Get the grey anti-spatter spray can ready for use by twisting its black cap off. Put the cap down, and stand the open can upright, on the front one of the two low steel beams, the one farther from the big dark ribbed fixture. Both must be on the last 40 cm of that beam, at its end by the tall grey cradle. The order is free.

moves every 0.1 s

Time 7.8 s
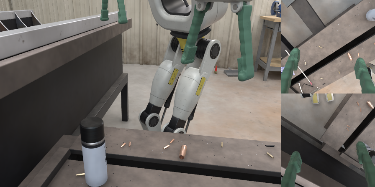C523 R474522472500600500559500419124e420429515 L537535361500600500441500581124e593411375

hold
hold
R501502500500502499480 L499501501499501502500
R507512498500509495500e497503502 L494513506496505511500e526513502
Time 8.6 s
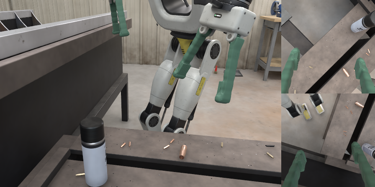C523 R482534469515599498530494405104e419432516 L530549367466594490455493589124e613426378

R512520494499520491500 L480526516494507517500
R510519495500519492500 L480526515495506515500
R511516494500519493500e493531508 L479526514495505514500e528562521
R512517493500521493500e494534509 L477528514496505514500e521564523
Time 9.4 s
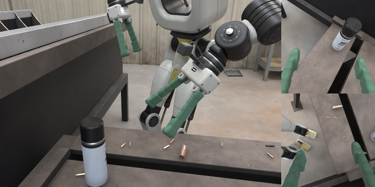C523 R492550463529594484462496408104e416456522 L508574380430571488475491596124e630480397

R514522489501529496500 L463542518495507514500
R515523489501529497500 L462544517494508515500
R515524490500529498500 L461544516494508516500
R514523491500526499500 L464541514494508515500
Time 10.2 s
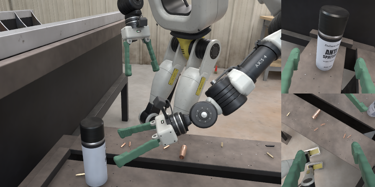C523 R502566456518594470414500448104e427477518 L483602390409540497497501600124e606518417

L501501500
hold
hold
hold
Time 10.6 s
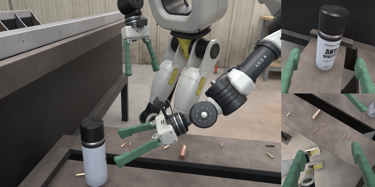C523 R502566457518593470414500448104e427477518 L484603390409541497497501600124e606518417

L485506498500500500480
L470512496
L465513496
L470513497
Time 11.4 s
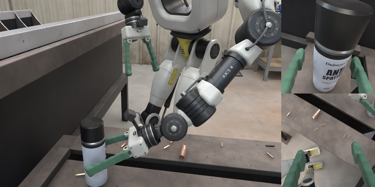C523 R502566457518593470414500448104e427477518 L463611389409540497497500600104e583524418

L494503499
hold
hold
hold
L500500500500500500460
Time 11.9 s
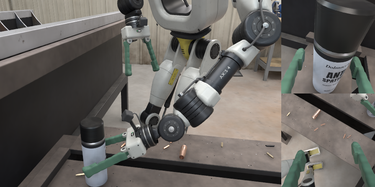C523 R502566457518593470415500448104e427477518 L462611388409541497497501600104e581525418

L499500500500500500460
L499500500500500500460
L500500500500500500460
L500500500500500500460
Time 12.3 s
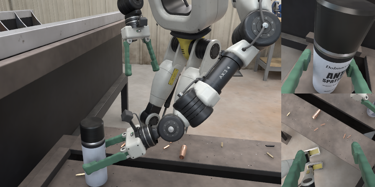C523 R502566457519593470415500448104e427477518 L462611388409541497497501600071e581525418

L500500500500500500460
L500499500500500500490
L500499500500500500490
L500498500500500500490
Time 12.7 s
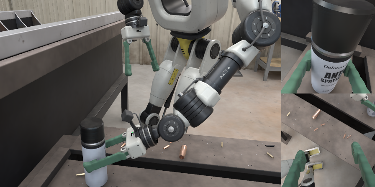C523 R502566457519593470415500448104e427477518 L462612388409541497497500600062e581525418

L502492503
L505484507
L510480514
L514479520
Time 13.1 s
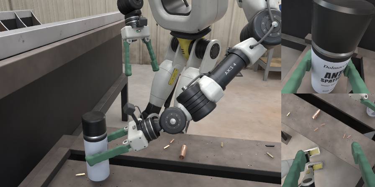C523 R502566457519593470415500448104e427477518 L464606391409541497497501600062e589524418

L518486527
L520494531
L523499535e527499512
L525499539
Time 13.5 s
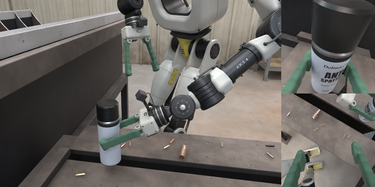C523 R502566457519593470415500448104e427477518 L473603405409541497497501600062e602523423

L527500542
L527500544
L527500545
L527499544
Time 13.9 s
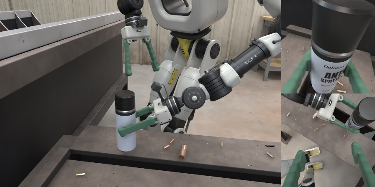C523 R502566457519593470415500448104e427477518 L485603423409541497497501600062e614522431

L527499542
L526500540
L524503537
L521507533
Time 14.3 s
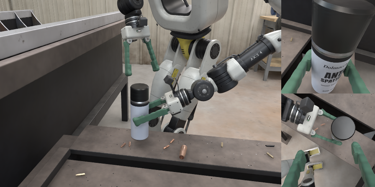C523 R502566457519593470415500448104e427477518 L496604441409541497497501600062e624520440

L518513529501501500500
L515516523
L509511513
hold
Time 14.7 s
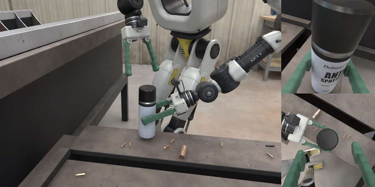C523 R502566457519593470414500448104e427477518 L502609450409541498498500600062e625520447

hold
hold
R503513496 L500503500
R507526492 L500506500
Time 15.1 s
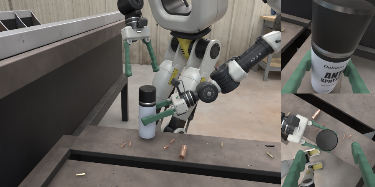C523 R502568456518594470415500448104e428478518 L502610450409541498498500600062e625521447

R509534490 L500505500
R507534489 L500503500
R506532490
R506526492499501500500 L500500500
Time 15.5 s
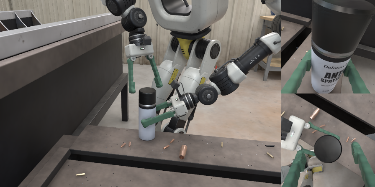C523 R506583451519594470415500448104e435486517 L502612450409541498498500600062e624521447

R504519494
R503512496
hold
hold
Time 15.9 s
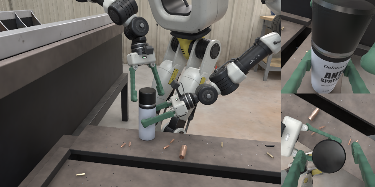C523 R507589450518594470414500449104e438489517 L502611450409541498498500600062e624521447

hold
R500500499
R500500499500500500460
R500500500500500500460
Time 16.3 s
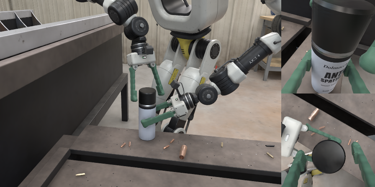C523 R507588449518593469414500449104e438489517 L502611450409541498498500600062e624521447

R500500500500500500460
R500500500500500500460
R500500500500500500460
R500500500500500500460
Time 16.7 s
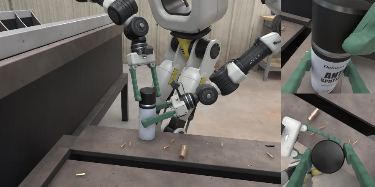C523 R507589449518593469414500449068e438489517 L502612450409541498498500600062e624521447

R501500500500500500490
R501500500500500500490
R500500500500500500490
R500500500500499500500 L500500500500502499500
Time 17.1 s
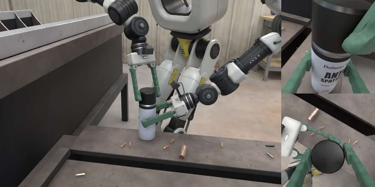C523 R507589449518593469414500449067e438489516 L502611450409541498498500600062e624521447

R500500500500498500500 L500500500500504499500
R500500500500497500500 L500500501500505500500
R501500501500496500500 L499500501500506500500
R500499501500495500500 L499500502500507500500
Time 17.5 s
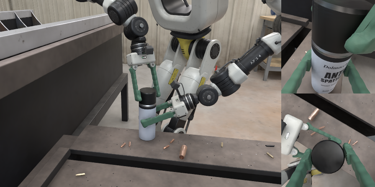C523 R507589449518593469415500448067e438489517 L502612450409541502503501600062e623521445

R501499500500495500500 L500500502500507499500
R501499500501495500500 L500500501500508499500
R501499500500494500500 L500500501500508500500
R501499500500494500500 L500500501500508500500
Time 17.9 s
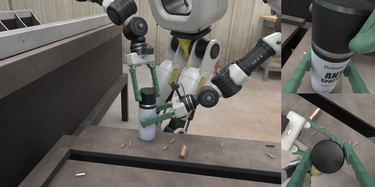C523 R507589449520593470416500445067e437488516 L502612451409541507508500600062e623520441

R501499501500494500500 L500500502500509499500
R501499500501494500500 L500500502500509499500
R500498500501494500500 L500500501500509500500
R501498500500494500500 L500500501500509500500
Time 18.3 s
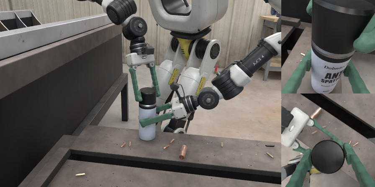C523 R507588449520593471418500443068e437488516 L502612451410541514516500599062e622520437

R501499501500494500500 L501500501500509500500
R501498501500494500500 L501500502500509500500
R500498501500493500500 L500500502500508499500
L499500501500508499500
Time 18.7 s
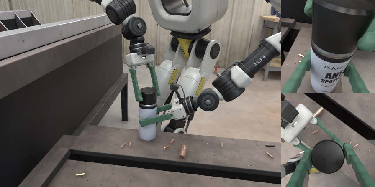C523 R507588449522593472421500439068e437487516 L502612451411541521523500597062e620519433

R500498500500494500500 L499500501500508500500
R500498500500494500500 L500500501500508500500
R500498500500494500500 L500500501500508500500
R500498501501495500500 L500500502500508499500
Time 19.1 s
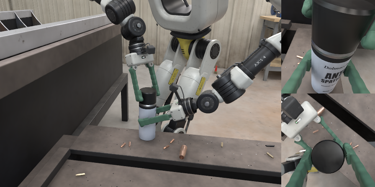C523 R507588449523593472423500436068e437487516 L502611452413541527530501595062e619518429

R500499501501495500500 L501500502500509499500
R501498500500494500500 L500500501500508500500
R501499500500494500500 L500500501500508500500
R501497501500495500500 L500500502501508500500
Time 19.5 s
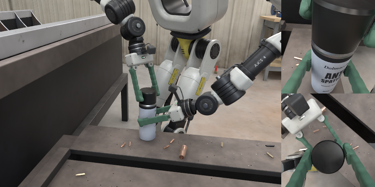C523 R507588449523593473425500433068e437486515 L502611452415541534537501593062e616518425

R500495501500495500500 L500500502501508500500
R500494501500495499500 L501501501500508499500
R499494500500496500500 L499500500500506500500
R499494500 L500500500500504500500
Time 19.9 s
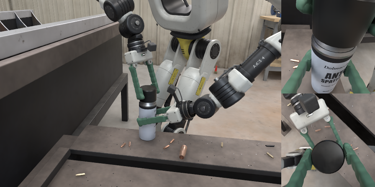C523 R507586450525593475430499429067e436484514 L503612452419541542546500589062e613517420

R500491500500498500500 L500500501500504500500
R500486500
R499481500 L500500500500501500500
R499478500501500500500
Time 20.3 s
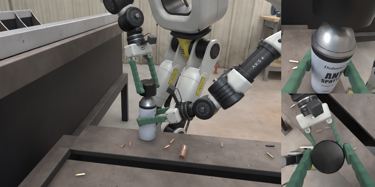C523 R507579450526593475431499428067e434480514 L503612452420541544549500587062e611517419

R500479500
R501487500
hold
hold
hold
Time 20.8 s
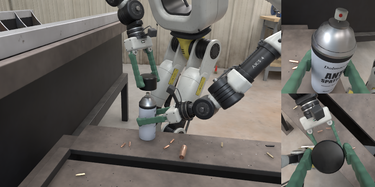C523 R507574449526594476431500428067e433477513 L503612452420541545549500587062e611517419

R491500500
R480500500
R468502499
R461507499500501500500
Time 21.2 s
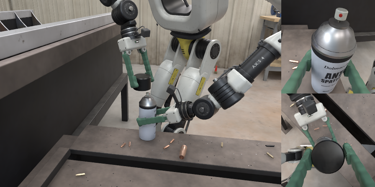C523 R500575449525594476431500428067e429476516 L503612452420541544549500587062e611517419

R460516499
R462524499
R467533500499501500500
R472540500
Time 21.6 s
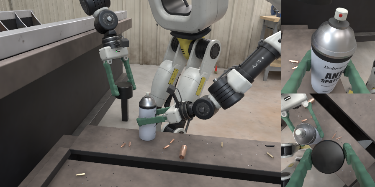C523 R483584449526593475430500429067e424479522 L503612452420541544549500587062e611517419

R480547501
R487550500
R495552499
R499551499
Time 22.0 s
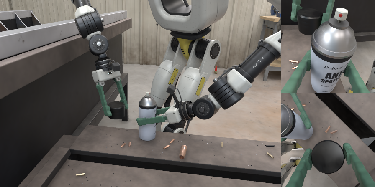C523 R477606449526593475430501429067e431490523 L503612452420541544549500587062e611517419

R501547500499501501500
R500541500
R500532501
R500522501500501500500
